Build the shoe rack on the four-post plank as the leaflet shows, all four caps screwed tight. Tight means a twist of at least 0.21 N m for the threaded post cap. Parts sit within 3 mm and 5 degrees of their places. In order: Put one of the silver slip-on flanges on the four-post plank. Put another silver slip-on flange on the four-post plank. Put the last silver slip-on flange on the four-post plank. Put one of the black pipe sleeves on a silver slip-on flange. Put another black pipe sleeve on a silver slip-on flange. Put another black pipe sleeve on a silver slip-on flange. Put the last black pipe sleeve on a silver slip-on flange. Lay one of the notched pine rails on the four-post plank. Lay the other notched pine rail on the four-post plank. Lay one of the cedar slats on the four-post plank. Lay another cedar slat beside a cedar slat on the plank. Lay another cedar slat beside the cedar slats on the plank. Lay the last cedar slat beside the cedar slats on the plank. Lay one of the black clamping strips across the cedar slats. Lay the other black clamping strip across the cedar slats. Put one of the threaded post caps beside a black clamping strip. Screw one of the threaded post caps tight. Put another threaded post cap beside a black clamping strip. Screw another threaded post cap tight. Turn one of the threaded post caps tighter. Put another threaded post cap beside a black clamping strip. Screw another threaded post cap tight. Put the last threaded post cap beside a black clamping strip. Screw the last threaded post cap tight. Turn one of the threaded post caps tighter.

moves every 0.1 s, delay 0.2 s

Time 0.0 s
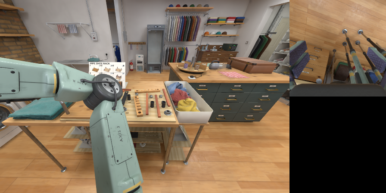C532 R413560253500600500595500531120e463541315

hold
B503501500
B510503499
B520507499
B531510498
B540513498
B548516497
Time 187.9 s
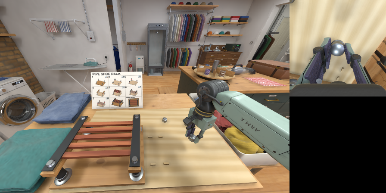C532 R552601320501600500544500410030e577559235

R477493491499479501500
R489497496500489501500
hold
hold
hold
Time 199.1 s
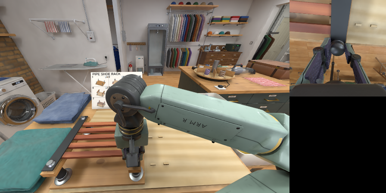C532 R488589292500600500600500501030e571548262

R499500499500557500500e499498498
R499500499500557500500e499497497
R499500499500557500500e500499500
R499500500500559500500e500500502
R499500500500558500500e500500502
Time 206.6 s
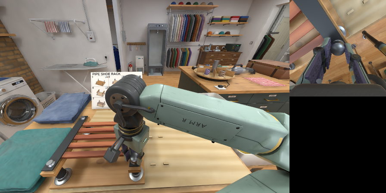C532 R487589292500600500579500439029e570548262

R499501499500557500500e500501502
R499501499500558500500e500502503
R499501499500557500500e500501502
R499501499500559500500e500500502
R499501500500559500500e499500502
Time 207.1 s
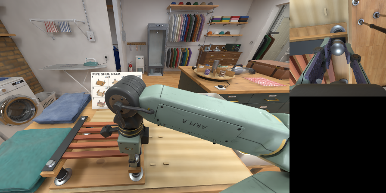C532 R487589292500600500482500402029e570547261

R499501500500557500500e499500502
R499501500500557500500e500501503
R499501500500557500500e500501504
R499501500500558500500e500501503
R499501501500558500500e499501502
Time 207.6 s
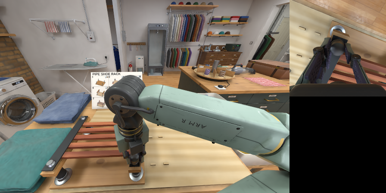C532 R487590292500600500404500471029e570547262

R499501501500558500500e499501502
R499501501500558500500e500501502
R499501501500558500500e500500502
R499501501500558500500e500499500
R499501501500554500500e500501502
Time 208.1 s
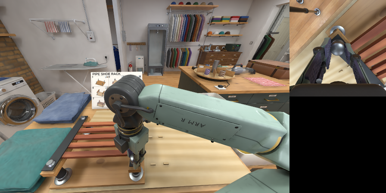C532 R487589292500600500431500572029e570547262

R499501501500533500500e500503504
R499501501500512500500
hold
hold
R499500501500500500514
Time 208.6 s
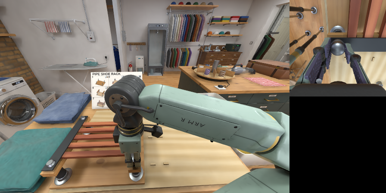C532 R487589292500600500497500600029e570548263

R499500501500500500511
hold
R500500500500499500500
R500500500500495500500e501500500
R500501500500475500500e501505506
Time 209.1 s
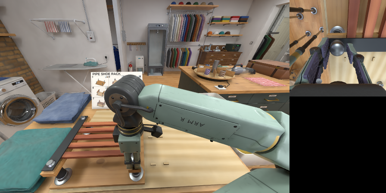C532 R487589292500600500498500600041e570547263

R500501500500454500500
R501500500500444500500e502525528
R501500500500443500500e499512514
R500500500500443500500e500501502
R500500500500442500500e500499499
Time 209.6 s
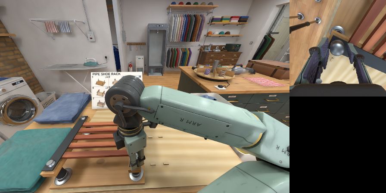C532 R487590292500600500442500582041e571554270

R500500500500442500500e500498498
R500500500500441500500e500498497
R500500500500441500500e500499498
R500500500500442500500e501505504
R500500500500443500500e501505504
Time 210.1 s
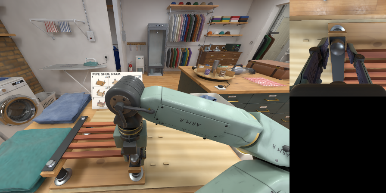C532 R487590292500600500401500487041e571555270

R500500500500441500500e501502501
R500500500500442500500e501500499
R500500500500443500500e500499498
R500500500500442500500e500498497
R500500500500442500500e501499498
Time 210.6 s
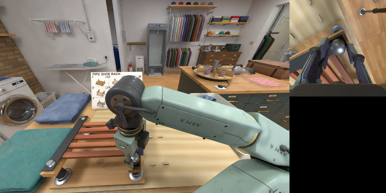C532 R487590292500600500466500406041e571556271

R500500500500441500500e501500499
R500500500500442500500e500500499
R500500500500442500500e500500499
R500500500500443500500e500499499
R500500500500442500500e500498498
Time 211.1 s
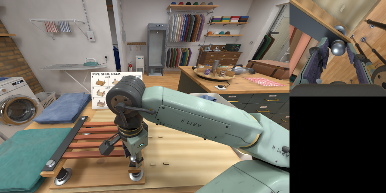C532 R487590292500600500569500428041e571556271

R500500500500442500500e500502503
R500500500500441500500e500503504
R500500500500441500500e499501502
R500500500500441500500e498509512
R500499500500446500500
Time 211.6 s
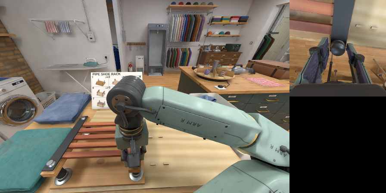C532 R487590292499600500596501527041e571556271

R500500501500466500500e496520524
R500501500500489499500
R500500499
R500500500500500500500
hold
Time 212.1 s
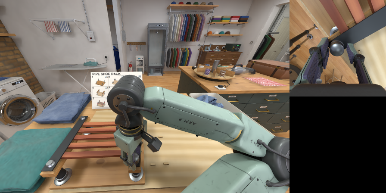C532 R487590292500600500552500585041e570563279

R500500500500500500460
hold
hold
hold
hold
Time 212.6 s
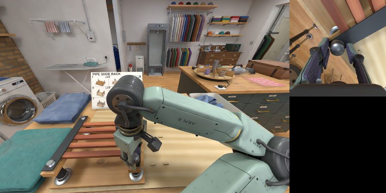C532 R487590292500600500552500585036e570563280

hold
R500500500500504500500
R500500500500525500500
R500500500500546500500e505468462
R500500500500555500500e502460452
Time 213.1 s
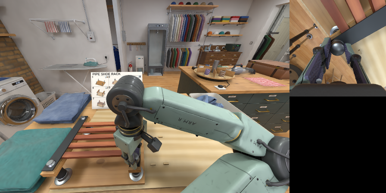C532 R487590292500600500554500584030e570562279

R500500500500558500500e499468460
R500500500500558500500e499485480
R500500500500558500500e500497494
R500500500500557500500e501501500
R499500500500557500500e501502502
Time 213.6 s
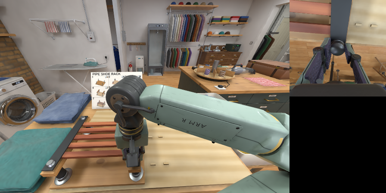C532 R488590292500600499600500501030e571547261

R499500500500558500500e500502503
R499500500500559500500e500501502
R499500500500559500500e500500501
R499500500500558500500e500500501
R499500500500557500500e499500502
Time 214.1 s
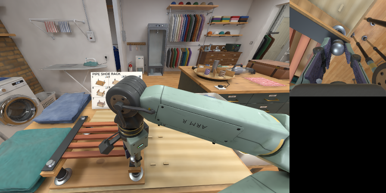C532 R488590291499600500548500412030e571548261

R499500500500558500500e499500503
R499500500500559500500e499501503
R499500501500558500500e499501503
R499500500500557500500e499500502
R499500500500558500500e499499502
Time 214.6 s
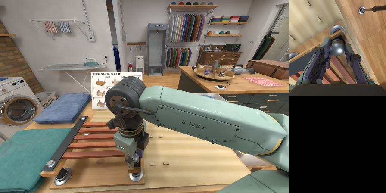C532 R487590291500600500443500418030e571548262

R499500500500557500500e499498500
R499500500500558500500e499496497
R500500500500557500500e499498498
R500500500500558500500e499500501
R500500500500559500500e500502503
